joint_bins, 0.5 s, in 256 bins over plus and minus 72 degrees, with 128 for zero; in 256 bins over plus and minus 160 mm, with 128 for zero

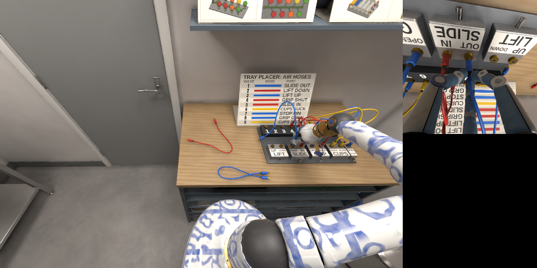R joints 88 62 70 97 -56 44 -73, 519 -323 97, 42 7 -90, 33 92 23, 6, tips 0 -13 149, 8 6 147, -8 5 147. Torso joints 596. Base. Head 0 50. Camera 16 151 736, 64 0 -77, 0 -100 0

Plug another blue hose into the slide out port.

128 129 126 129 127 126 128 0 128 128 128 126 125 126 128 128 128 128 128 128 128 128 128
